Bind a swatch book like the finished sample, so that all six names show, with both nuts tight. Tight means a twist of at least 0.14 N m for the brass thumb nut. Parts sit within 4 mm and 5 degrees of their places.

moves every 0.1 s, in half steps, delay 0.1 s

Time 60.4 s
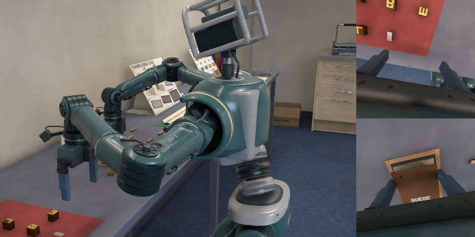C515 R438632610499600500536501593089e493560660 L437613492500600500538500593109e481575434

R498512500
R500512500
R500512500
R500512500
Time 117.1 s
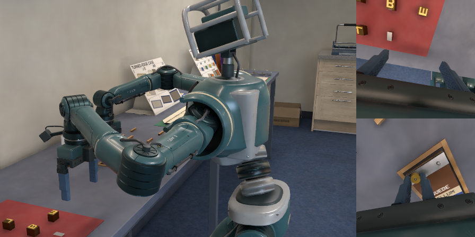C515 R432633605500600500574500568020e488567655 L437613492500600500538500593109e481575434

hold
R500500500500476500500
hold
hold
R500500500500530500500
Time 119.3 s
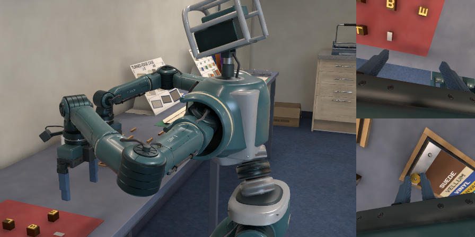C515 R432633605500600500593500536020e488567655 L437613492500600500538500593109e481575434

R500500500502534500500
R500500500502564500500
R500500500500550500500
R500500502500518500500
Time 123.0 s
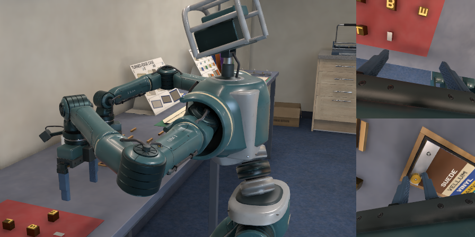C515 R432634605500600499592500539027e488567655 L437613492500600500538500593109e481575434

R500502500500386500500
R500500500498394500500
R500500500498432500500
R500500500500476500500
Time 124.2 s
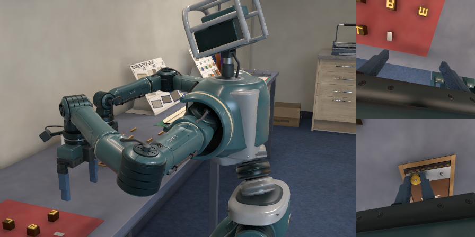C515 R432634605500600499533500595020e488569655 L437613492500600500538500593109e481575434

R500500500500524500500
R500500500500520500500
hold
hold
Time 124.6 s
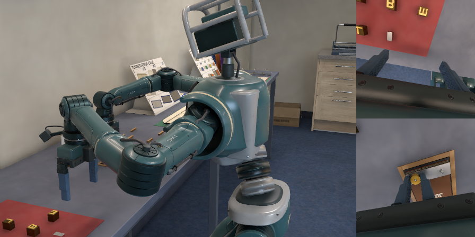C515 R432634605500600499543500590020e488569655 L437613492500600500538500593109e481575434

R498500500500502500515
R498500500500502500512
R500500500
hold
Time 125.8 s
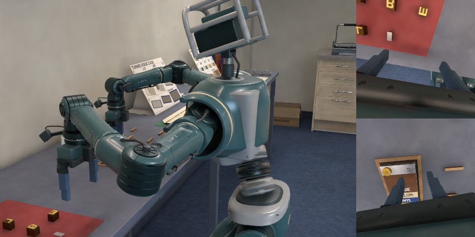C515 R441624624500600500517500599052e499564668 L437613492500600500538500593109e481575434

R554502604500432498540
R555502606500428500540
R554500602498426500535
R554500602500424498500
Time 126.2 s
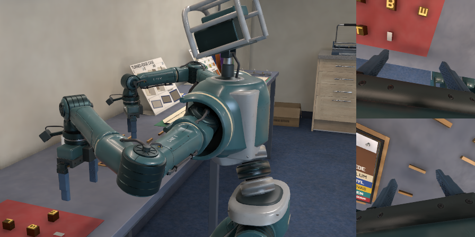C515 R453624646499600499467500594088e517566681 L437613492500600500538500593109e481575434

R554502604500422500500e580508528
R554502604500420500500e580504522
R554500602500422500500
R554500602500422500500
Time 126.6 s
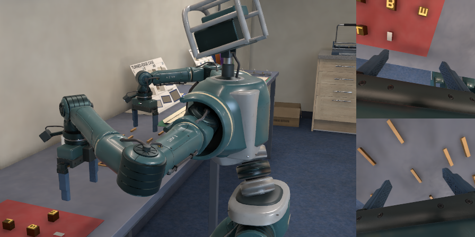C515 R464624669500600499420500561109e535568688 L437613492500600500538500593109e481575434

R552500602500422500500
R552502602500424498500
R552502602500428498500
R554502602500432500500
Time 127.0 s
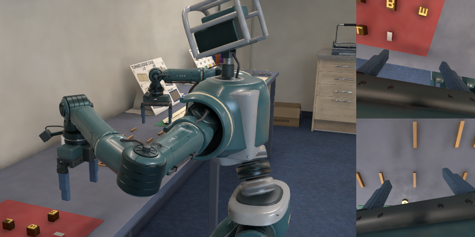C515 R475625691500600499400500508109e549571690 L437613492500600500538500593109e481576434

R554504600500436500500
R549510594500442500500
R543514583500452500500
R533514564500466500500
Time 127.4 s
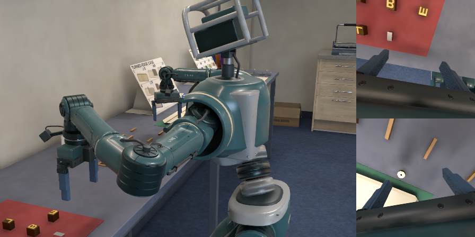C515 R485626712500600499407500464109e557573690 L437613492500600500538500593109e481576434

R524512547500478500500
R511508525500488500500
R503502508
hold
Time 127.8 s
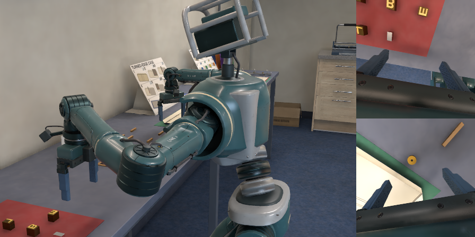C515 R490628721500600499413500451109e558574690 L437613492500600500538500593109e481576434

hold
hold
hold
R507506489500500500460
R513514480500500500460
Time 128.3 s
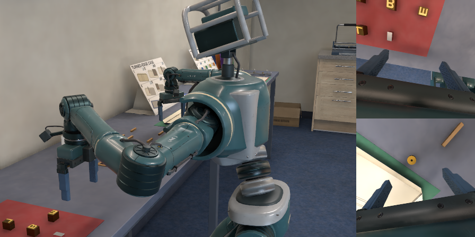C515 R490628721500600499413500451109e558574690 L437613492500600500538500593109e481576434

R515520478500500500460
R513522480500500500460
R512528484500500500460
R509530489500500500460
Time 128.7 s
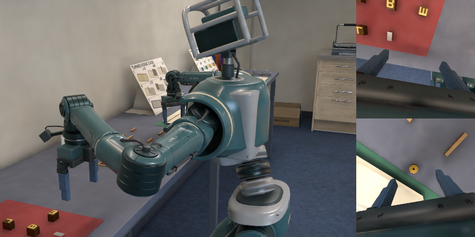C515 R492632717500600499413500451078e563575689 L437613492500600500538500593109e481576434

R505530493500500500465
R502528498
R502520500
R500510500
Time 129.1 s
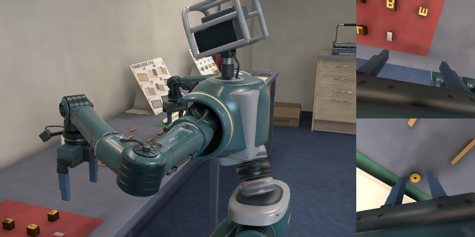C515 R494638715500600499413500451042e564576689 L437613492500600500538500593109e481576434

hold
hold
R500504498500500500476
hold
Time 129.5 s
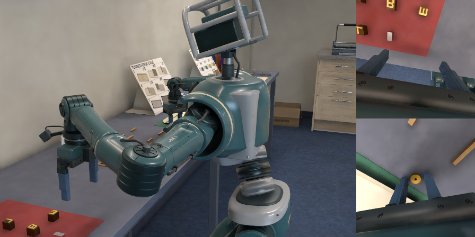C515 R494639715500600500413500451034e564576689 L437613492500600500538500593109e481575434

hold
R496504499
hold
hold
hold
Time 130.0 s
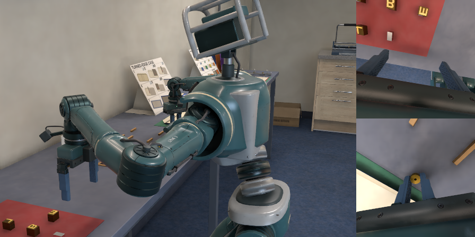C515 R494639715501600500413501451020e564576689 L437613492500600500538500593109e481576434

hold
R493474495
R488444487498496502500e500488498
R475430463498488500500e492484499
R457438435500476500500e478484501
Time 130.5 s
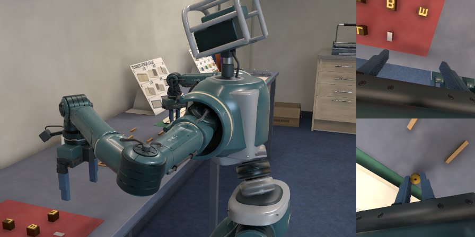C515 R493632713500600500414499450020e564575689 L437613492500600500537500593109e481575434

R442460413500466500500e466488505
R439484405500462500500e456488504
R436496402498460500500
R434500400498456500500
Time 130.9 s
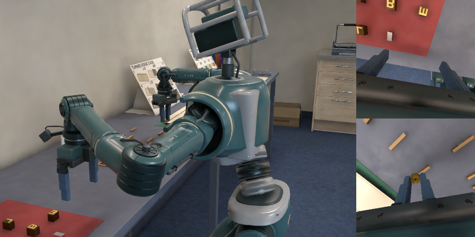C515 R481624694500600500429500429020e558572690 L437613492500600500538500593109e481575434

R436500400498454500500
R436500400500452500500
R436498402500450502500
R434500400498450500500e417488485
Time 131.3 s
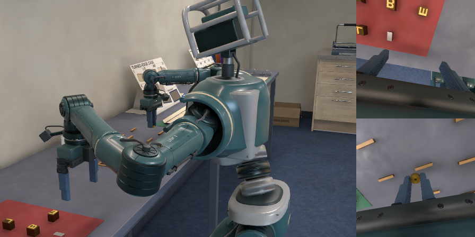C515 R467624672500600500458500409020e543570689 L437613492500600500538500593109e481575434

R434500398498450500500e410488478
R436500402500452500500e411490472
R436500400498452502500e408496464
R434500400498452502500e407496456
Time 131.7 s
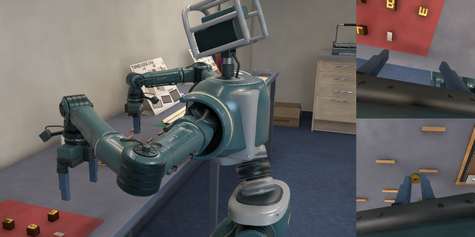C515 R454624650501600500494500400020e524568684 L437613492500600500538500593109e481575434

R436502400500456502500e410496449
R436506402500460502500
R441514409498464500500
R447518418498468500500
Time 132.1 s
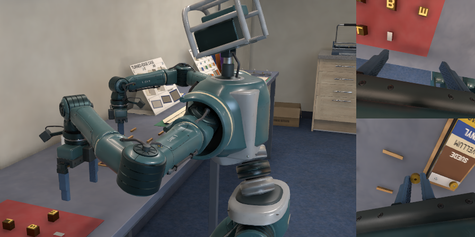C515 R440625628500600500526500404020e505567673 L437613492500600500538500593109e481575434

R459520437500476502500
R472518453500484502500
R487512476
R495504495
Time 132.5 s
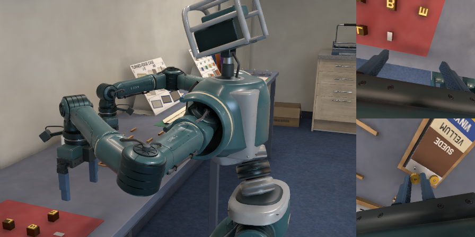C515 R433629615500600500541500409020e493570662 L437613492500600500538500593109e481575434

hold
hold
hold
R504500501
R509502505
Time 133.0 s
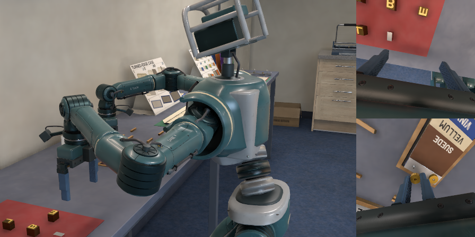C515 R433629615500600499541500409020e492570662 L437613492500600500538500593109e481575434

R511504505
R511504505
R511504505
R511504505
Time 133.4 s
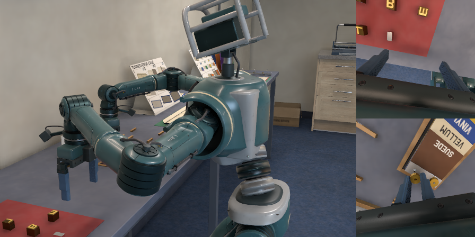C515 R435630616500600499541500409020e494571664 L437613492500600500538500593109e481575434

R509504505
R508504503
R506508501
R502510500
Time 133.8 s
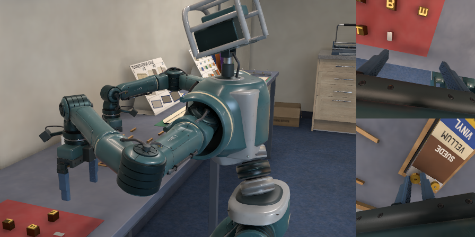C515 R437631617500600499541500409020e495571665 L437613492500600500538500593109e481575434

R500512500
R500510500
R500504500500498500500
hold
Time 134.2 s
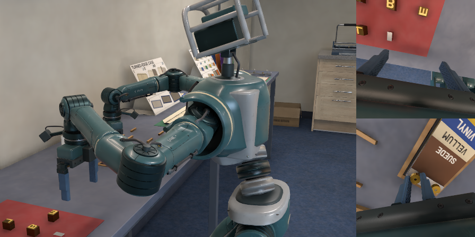C515 R437633617500600500541500409020e495572665 L437613492500600500538500593109e481575434

hold
R498502500500546500500
R498502500500592500500e500490498
R498502500500608500500
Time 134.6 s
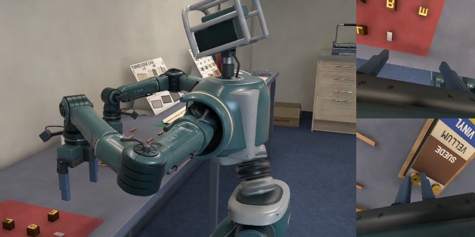C515 R437633617500600500530500404020e495572665 L437613492500600500538500593109e481575434

R500502500502608500500
R500502500502612500500
R500502500500610500500
R500500498500608500500
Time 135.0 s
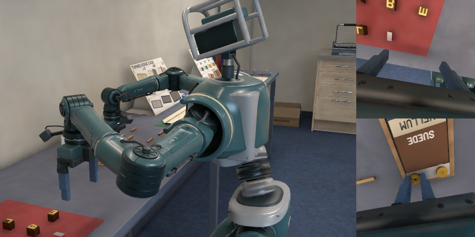C515 R437633618500600500451500413020e495570665 L437613492500600500538500593109e481576434

R498500498500612500500
R500500498500612500500
R500500500502606500500
R500500500502580500500
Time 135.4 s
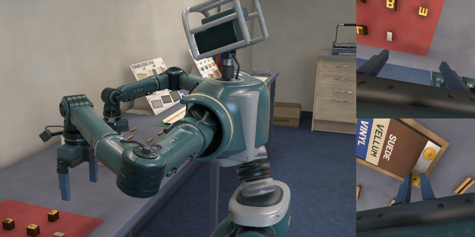C515 R437633618500600499403500476020e495570665 L437613492500600500538500593109e481576434

R498500500500552500500
R498500500500538500500
R498500500500536500500
R498500500500536500500e498494498
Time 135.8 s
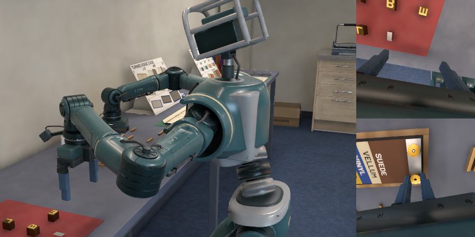C515 R437633618500600500403500523020e495570665 L437613492500600500538500593109e481576434

R498500500500540500500
R500500498500566500500
R500500498500594500500
R498500498502608500500
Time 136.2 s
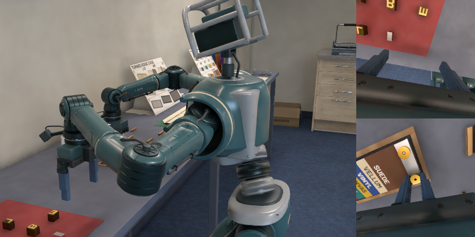C515 R437633618500600499417500555020e495569665 L437613492500600500538500593109e481575434

R498500500502608500500e497490496
R498500500500608500500
R498500500500606500500
R498500500502580500500
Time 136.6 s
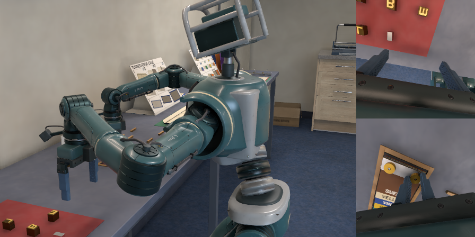C515 R437633617500600499482501598020e495568665 L437613492500600500538500593109e481575434

R498500500502552500500
R498500500502540500500
R498500502502536500500
R498500502500536500500
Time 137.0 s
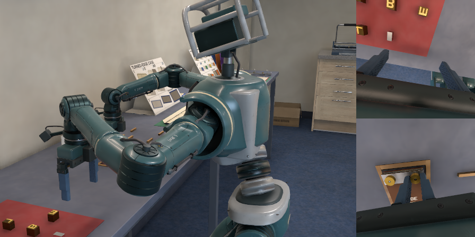C515 R437633617500600499529501596020e495567665 L437613492500600500538500593109e481575434

R498500502502542500500e500492498
R498500502502566500500
R498500502502594500500
R498500502502606500500
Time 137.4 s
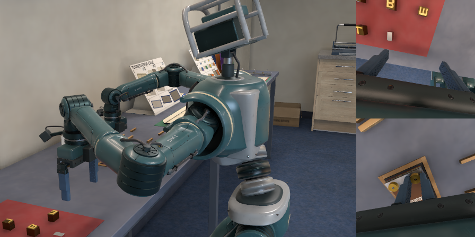C515 R437633617501600499561501579020e495566664 L437613492500600500538500593109e481575434

R498500502502610500500
R498500502502608500500e497484494
R498500502504608499500
R498500502502610498500
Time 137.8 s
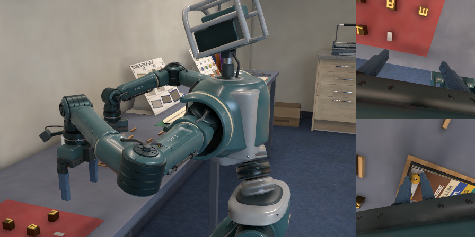C515 R437633617500600499599500511020e495564664 L437613492500600500538500593109e481575434

R500500502502602498500
R500500502502564500500
R500500502500524500500
hold
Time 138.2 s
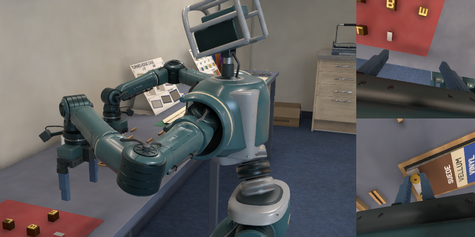C515 R437633617500600500584500446020e495562663 L437613492500600500538500593109e481575434

hold
R500500500500450500514
R500500500500400500507
R500500500500382500500
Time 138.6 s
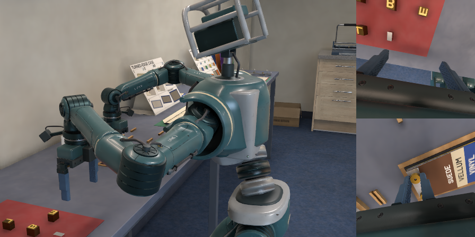C515 R437633617500600500590500456020e495563663 L437613492500600500538500593109e481575434

R500500500498380500500
R500500500498380500500
R500500500500380500500e500502500
R500500500500380500500
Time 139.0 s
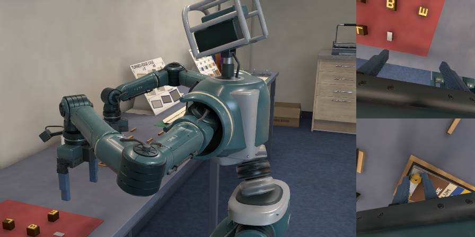C515 R437633617500600499591500542027e495566664 L437613492500600500538500593109e481575434

R500498500498380500500
R500500502498380500500
R500500500498382502500
R500502500498382500500
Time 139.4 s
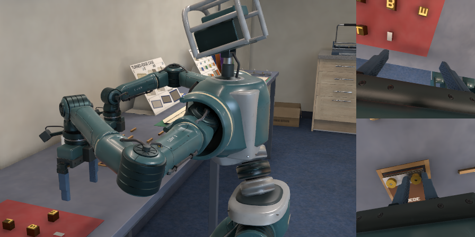C515 R437633617500600499523500597027e495567664 L437613492500600500538500593109e481575434

R500500500500382500500
R500500500500380500500e500502500
R500500500498380500500
R500500500498382500500
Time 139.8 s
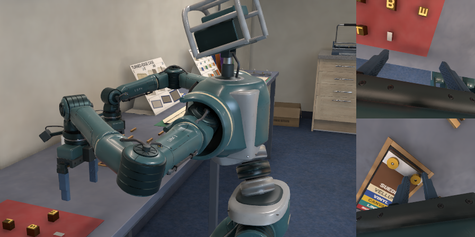C515 R437633617500600500439500579027e495568665 L437613492500600500538500593109e481575434

R500500500498382500500
R500500500498380500500
R500500500498382500500e500500500
R500500500500380500500
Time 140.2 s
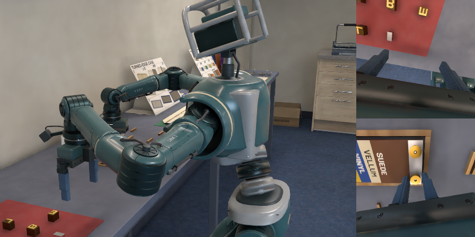C515 R437633617500600499400500503027e495570665 L437613492500600500538500593109e481575434

R500500500500380502500
R500500500498382500500
R500500500498382500500
R500500500498380500500
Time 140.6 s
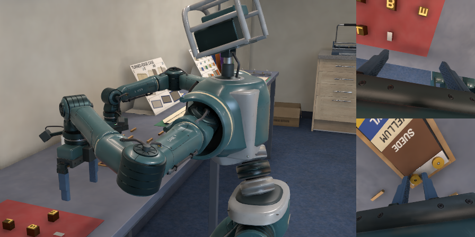C515 R437633617500600500434500424027e495571665 L437613492500600500538500593109e481575434

R500500500500382500500
R500500500500380500500
R500500500500388500500e502498502
R500500500500430500500
